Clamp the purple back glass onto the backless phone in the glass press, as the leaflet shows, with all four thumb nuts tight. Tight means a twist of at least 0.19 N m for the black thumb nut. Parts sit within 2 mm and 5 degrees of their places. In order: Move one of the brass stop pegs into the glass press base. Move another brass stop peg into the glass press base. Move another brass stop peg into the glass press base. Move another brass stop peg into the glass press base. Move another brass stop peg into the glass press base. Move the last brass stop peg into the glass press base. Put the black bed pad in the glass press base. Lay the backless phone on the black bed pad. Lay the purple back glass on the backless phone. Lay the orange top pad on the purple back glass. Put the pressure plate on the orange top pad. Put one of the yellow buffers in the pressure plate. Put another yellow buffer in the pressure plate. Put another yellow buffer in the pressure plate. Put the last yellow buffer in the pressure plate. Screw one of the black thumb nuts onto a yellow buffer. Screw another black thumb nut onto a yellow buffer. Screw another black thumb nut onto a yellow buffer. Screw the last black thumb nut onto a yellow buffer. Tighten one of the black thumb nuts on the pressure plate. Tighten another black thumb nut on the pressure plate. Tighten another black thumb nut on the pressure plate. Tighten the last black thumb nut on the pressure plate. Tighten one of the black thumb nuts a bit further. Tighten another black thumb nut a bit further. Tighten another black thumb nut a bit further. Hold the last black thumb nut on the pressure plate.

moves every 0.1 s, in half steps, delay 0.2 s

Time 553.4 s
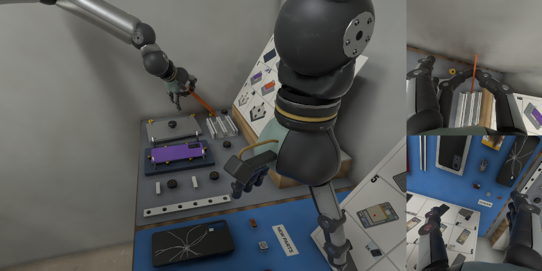C532 R525567308500600500443500582126t500425645i523574647m500574647r477574647e541463243 L483585474536566566576438521000t500508644i523422645m500493646r477421645e392493442

L447498490
L453498492e442514493
L461496491
L473496494
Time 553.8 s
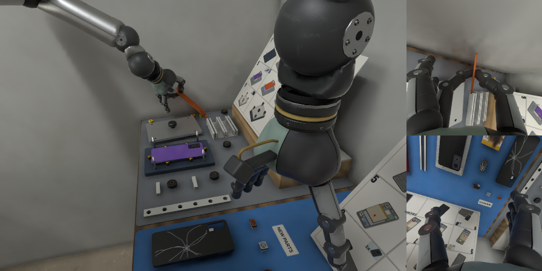C532 R525567308500600500443500582126t500425645i523574647m500574647r477574647e541463243 L471585472536566566576438521000t500508644i523422645m500493646r477421645e380494441

L489494495
L500490498
L512482501
L514472501
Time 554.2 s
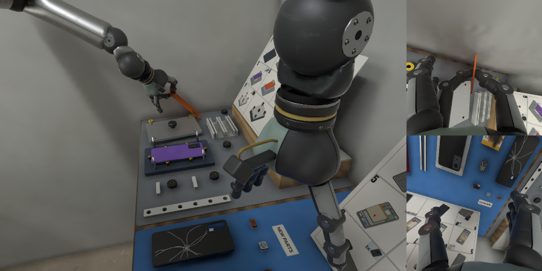C532 R525567308500600500443500582126t500425645i523574647m500574647r477574647e541464243 L465585471536566566575438521000t500508644i523422645m500493646r477421645e373495440

L512464501
L508462500
L504470499
L500482498
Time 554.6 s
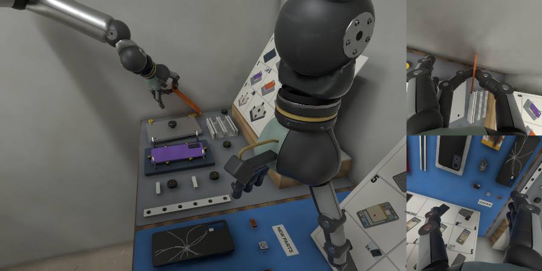C532 R525567308500600500443500582126t500425645i523574647m500574647r477574647e541464243 L468581472536566566576438521000t500508644i523422645m500493646r477421645e374494440

hold
hold
hold
hold
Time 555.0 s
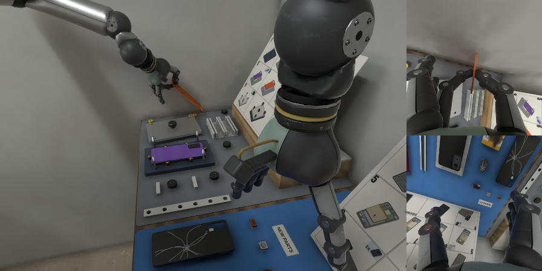C532 R525567308500600500443500582126t500425645i523574647m500574647r477574647e541464243 L469576472536566566576438521000t500508644i523422645m500493646r477421645e374493440

hold
L502498498
hold
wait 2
L518496502
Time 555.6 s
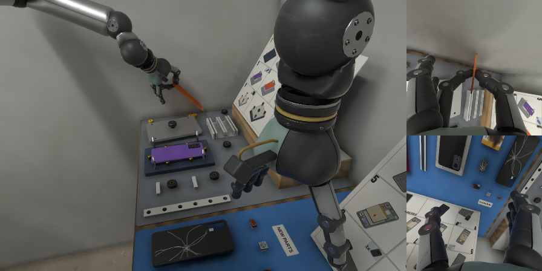C532 R525567308500600500443500582126t500425645i523574647m500574647r477574647e541464243 L469576472536566566576438521000t500508644i523422645m500493646r477421645e374493440

L542496505
L569496511500500502500
L589494516499500504500e606490513
L595494517499500504500
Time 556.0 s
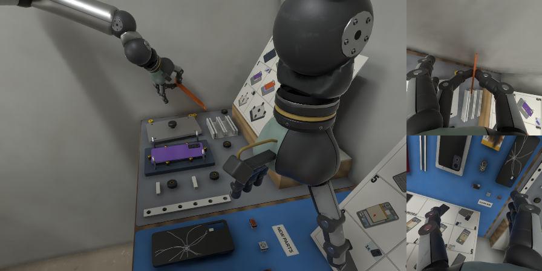C532 R525567308500600500443500582126t500425645i523574647m500574647r477574647e541464243 L474576473536566566575438521000t500508644i523422645m500493646r477421645e379493441

L589496516499500504500
L573506512
L558512507
L536522502
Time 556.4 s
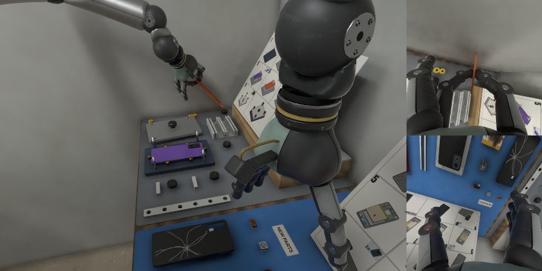C532 R526567308500600500443500582126t500425645i523574647m500574647r477574647e541464243 L491576476534567566577440521000t500508644i523422645m500493646r477421645e400492442

L515526499
L498526498
L491524496
L483520494
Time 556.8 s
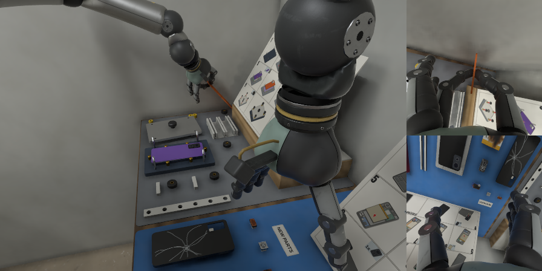C532 R526567308500600500443500582126t500425645i523574647m500574647r477574647e541464243 L502580478533568565578441522000t500508644i523422645m500493646r477421645e410495441

L473516492
L459508491
L447500490
L441496489e454490504
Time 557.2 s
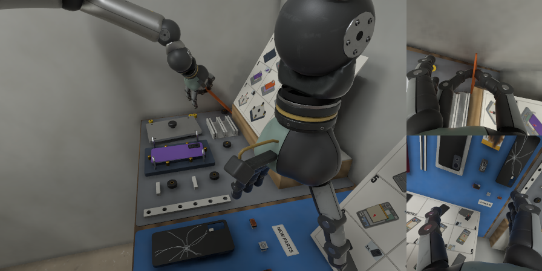C532 R525567308500600500443500582126t500425645i523574647m500574647r477574647e541464243 L499585477534568565577441522000t500508644i523422645m500493646r477421645e408497441

L439498487
L441498487
L445498488
L453496490
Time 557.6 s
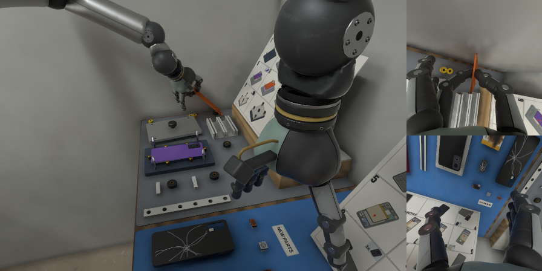C532 R525567308500600500443500582126t500425645i523574647m500574647r477574647e541464243 L489586475534568566577440522000t500508644i523422645m500493646r477421645e397495442

L463496492
L479494495
L494490499
L508484500
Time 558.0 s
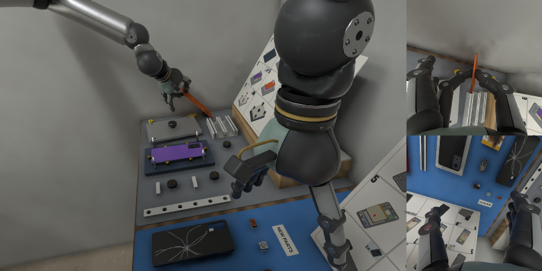C532 R525567308500600500443500582126t500425645i523574647m500574647r477574647e541464243 L477585473534568565577440522000t500508644i523422645m500493646r477421645e387495442

L514476501
L516462503
L518454504
L541466507
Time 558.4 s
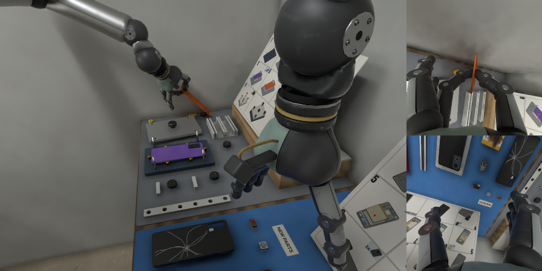C532 R525567308500600500443500582126t500425645i523574647m500574647r477574647e541464243 L478583473534568565577441522000t500508644i523422645m500493646r477421645e387494442

L573480512e580490501
L591492514e597496499
L597494515e598500491
L593498514
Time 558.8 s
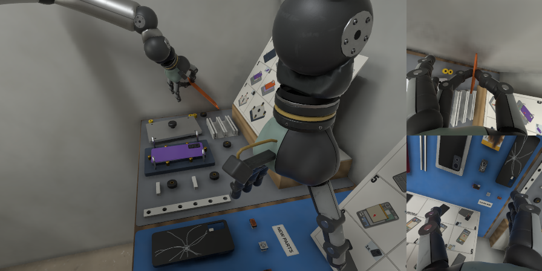C532 R525567308500600500443500582126t500425645i523574647m500574647r477574647e541463243 L487576475534568565577441522000t500508644i523422645m500493646r477421645e395492442

L585498513500500500500
L572508510
L554516508
L527524506
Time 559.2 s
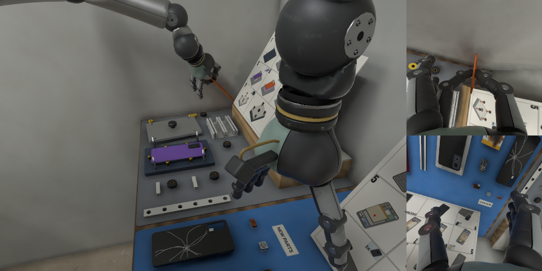C532 R526567308500600500443500582126t500425645i523574647m500574647r477574647e541464243 L508576479533568565578441522000t500508644i523422645m500493646r477421645e415493440

L506528501
L492526498
L484522497
L477518493t500486493m500526485r500501501
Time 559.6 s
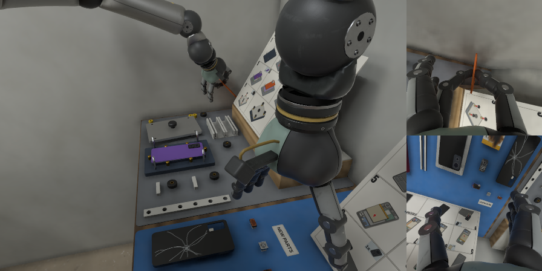C532 R526567308500600500443500582126t500425645i523574647m500574647r477574647e541464243 L516581481533568565578441522000t500508644i523422645m500493646r477421645e423496437

L469512493
L457504490
L445498490
L441496489
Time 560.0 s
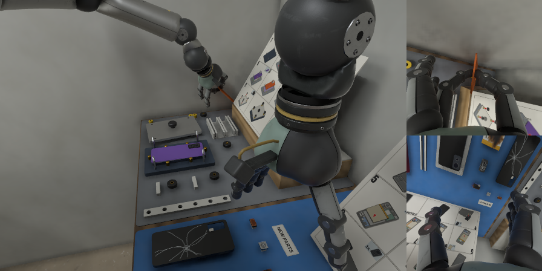C532 R525567308500600500443500582126t500425645i523574647m500574647r477574647e541464243 L511586480533568565578441522000t500508644i523422645m500493646r477422645e420498438

L441500489
L443500489e457490511
L441498487
L443496487
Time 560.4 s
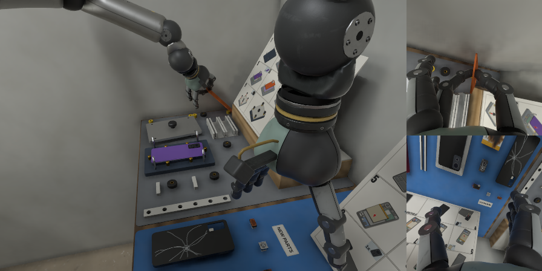C532 R525567308500600500443500582126t500425645i523574647m500574647r477574647e541464243 L501586478534568565578441522000t500508644i523422645m500493646r477422645e408497441

L449496489
L465496492
L479496493
L497490495
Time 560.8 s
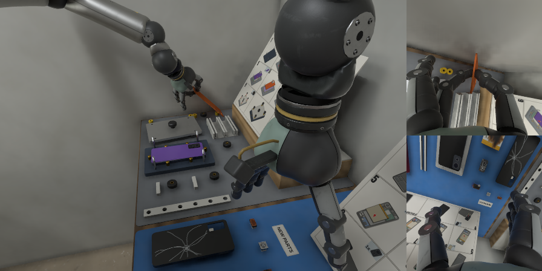C532 R525567308500600500443500582126t500425645i523574647m500574647r477574647e541464243 L487585475534568565578441522000t500508644i523422645m500493646r477422645e398495442

L508482500
L516472502
L514464501
L508464500
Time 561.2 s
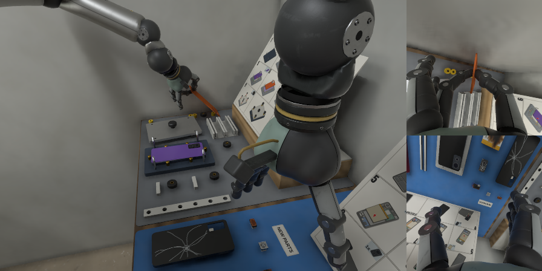C532 R525567308500600500443500582126t500425645i523574647m500574647r477574647e541464243 L486584475534568565578441522000t500508644i523422645m500493646r477422645e396494442

L504470499
L500482500
hold
hold
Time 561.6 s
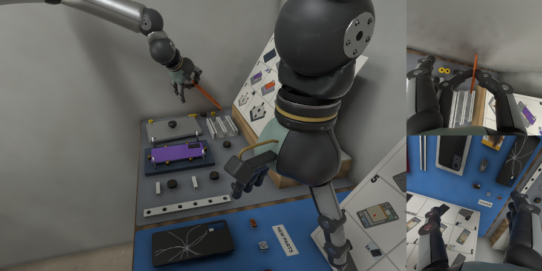C532 R525567308500600500443500582126t500425645i523574647m500574647r477574647e541464243 L488577475534568565578441522000t500508644i523422645m500493646r477422645e396492442

hold
L499478496498500498500
L498456491497498497500
L491432486488492491500
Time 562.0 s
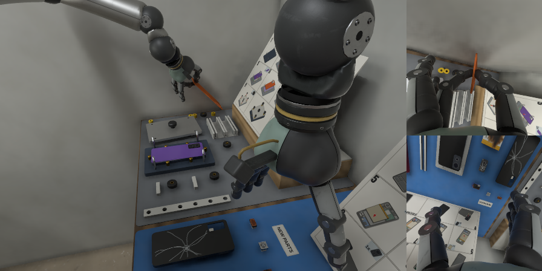C532 R525567308500600500443500582126t500425645i523574647m500574647r477574647e541464243 L488576476534568565578441522000t500508644i523422645m500493646r477422645e396492442

L484420480477484483500e468472497
L479430473467478474500e458474497
L479448467459472471500
L480464463456470470500
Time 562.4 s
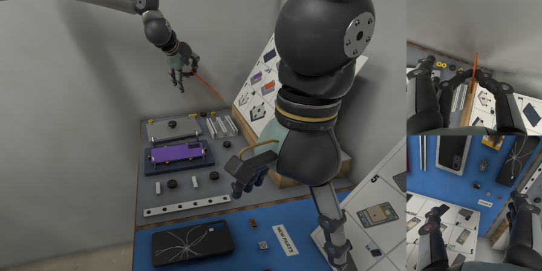C532 R525567308500600500443500582126t500425645i523574647m500574647r477574647e541464243 L487564473535571561571438532000t500508644i523422645m500493646r477422645e391488442

L482474461455468472500
L483480457455468474500
L483482455455468474500
L482486453454466476500
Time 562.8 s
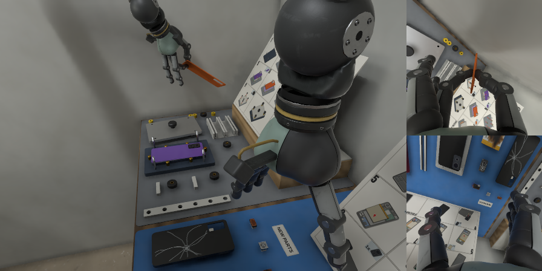C532 R525567308500600500443500582126t500425645i523574647m500574647r477574647e541464243 L483556466540579547550439561000t500508644i523422645m500493646r477422645e381486441

L482490451454468477500
L485492449454468477500
L487492450455466480500
L489494448455466482500
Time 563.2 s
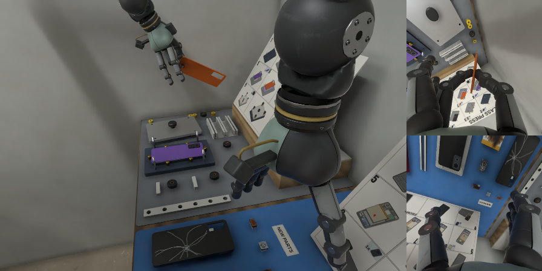C532 R525567308500600500443500582126t500425645i523574647m500574647r477574647e541463243 L479553455547584527517462591000t500508644i523422645m500493646r477422645e372487440

L491496449452466483500
L489496448450466485500
L489494448452468485500
L489494448450468487500
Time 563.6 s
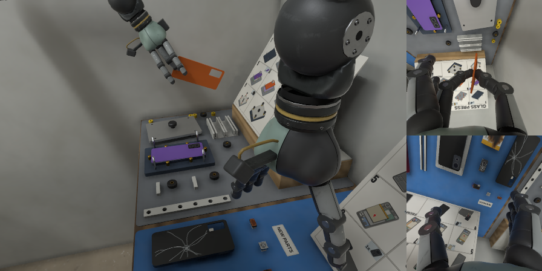C532 R525567308500600500443500582126t500425645i523574647m500574647r477574647e541464243 L477552445553584513491490599000t500508644i523422645m500493646r477422645e364489437

L487496446449468489500
L489498448449468491500
L490496451449468491500
L490498451448470493500
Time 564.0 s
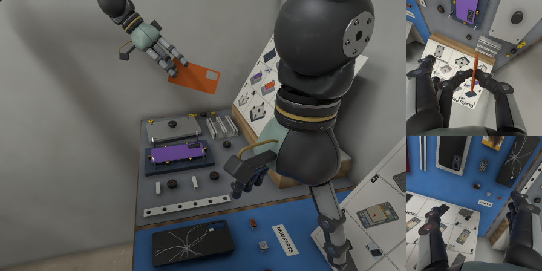C532 R525567308500600500443500582126t500425645i523574647m500574647r477574647e541464243 L475551432561579494465533588000t500508644i523422645m500493646r477422645e356491434

L490500451446470494500
L490504455446472496500
L489508457445474498500
L489512459445476500500
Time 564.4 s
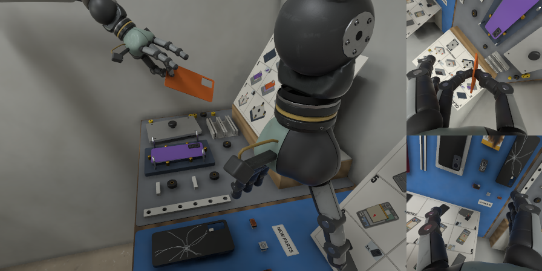C532 R525567308500600500443500582126t500425645i523574647m500574647r477574647e541464243 L473551422568571480450565557000t500508644i523422645m500493646r477422645e349492430

L486520460444476502500e484510488
L488532461444478504500e491510494
L490546463446480504500e504508501
L490568469454484504500e516510510
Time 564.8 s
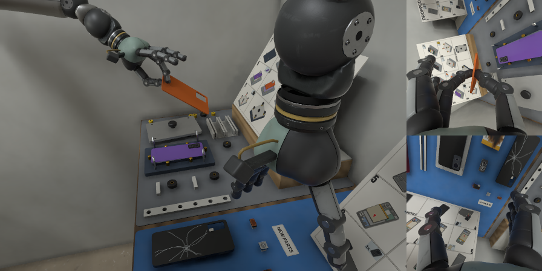C532 R525567308500600500443500582126t500425645i523574647m500574647r477574647e541464243 L471554413573560466442580516000t500508644i523422645m500493646r477422645e344493427

L492580480467490503500
L494574489481494502500
L497550495494498501500
L499526496
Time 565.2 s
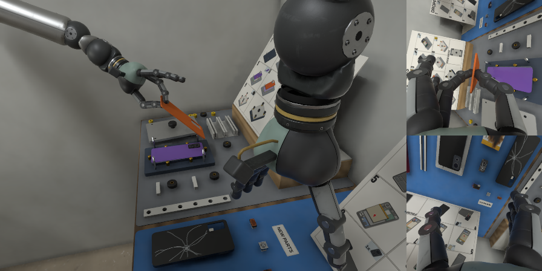C532 R525567308500600500443500582126t500425645i523574647m500574647r477574647e541464243 L469566407575550457439578483000t500508644i523422645m500493646r477422645e347495429

L499506496
hold
hold
L500504500504498501500
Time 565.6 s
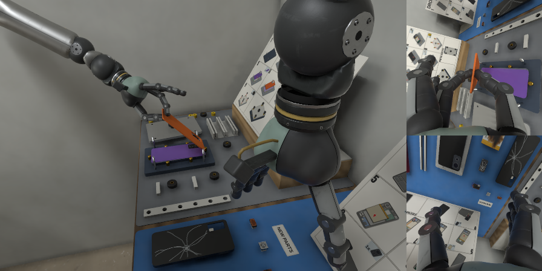C532 R525567308500600500443500582126t500425645i523574647m500574647r477574647e541464243 L469575406576548455439576478000t500508644i523422645m500493646r477422646e350497431

L502510500508498502500
L502512498
L500508498
L498504498
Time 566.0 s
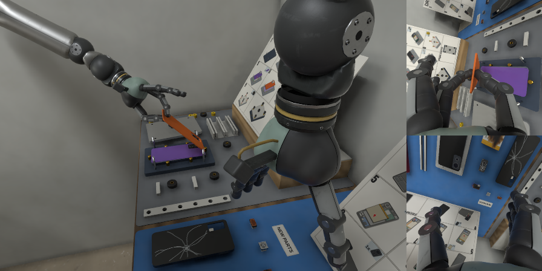C532 R525567308500600500443500582126t500425645i523574647m500574647r477574647e541464243 L469576406576549457439576479000t500508644i523422645m500493646r477422646e350497431

hold
hold
L500498498
hold
L500500498502498498500
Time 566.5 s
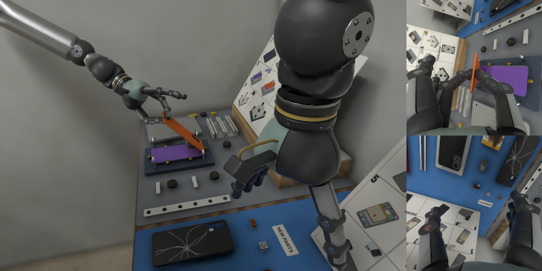C532 R525567308500600500443500582126t500425645i523574647m500574647r477574647e541464243 L469578406576550458439576480000t500508644i523422645m500493646r477422646e351497431

L502500498
L500498498502500500500
hold
hold
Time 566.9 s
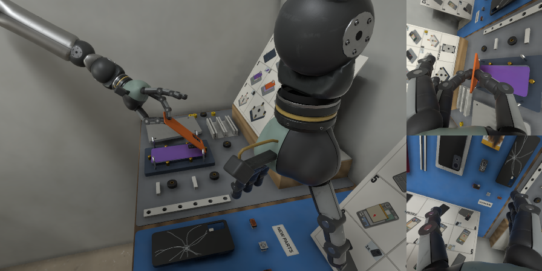C532 R525567308500600500443500582126t500425645i523574647m500574647r477574647e541464243 L470578406576550459439577480000t500508644i523422645m500493646r477422646e351497431

hold
L497504497t500490495m500521488
L491512496t500492497m500518491
L483520492t500494498m500515493
L477524493t500495498m500513494
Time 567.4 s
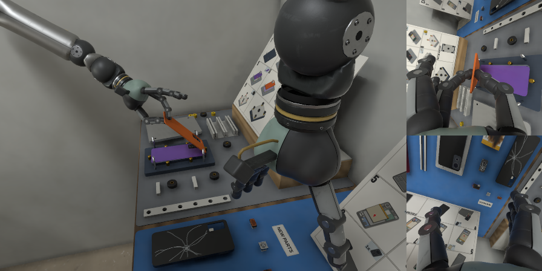C532 R525567308500600500443500582126t500425645i523574647m500574647r477574647e541464243 L469578406576550459439577481000t500508644i523422645m500493646r477422646e351497431

L475528494t500496498m500511495
L477530495i500498499m500510496r500498499
L479530493t500496499i500496498m500509496r500496498
L479530493t500496499i500494497m500508497r500495497
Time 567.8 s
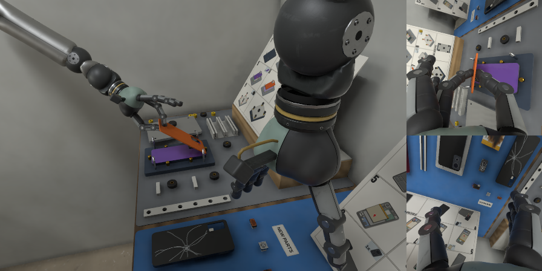C532 R525567308500600500443500582126t500425645i523574647m500574647r477574647e541464243 L465584405576550459439577481000t500509645i523422645m500493646r477422646e350498431

L480534496t500496499i500494497r500494497
L483534494i500494497m500507497r500494497
L487534495i500495497r500495497
L488536497i500496498m500506497r500496497
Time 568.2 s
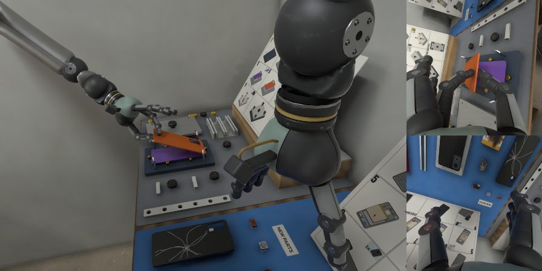C532 R525567308500600500443500582126t500425645i523574647m500574647r477574647e541464243 L461591404576550459439577481000t500511646i523417643m500493647r477418643e351499431

L489536495i500497498r500497498
L491534496i500497498r500497498
L495520497
Lr500498499
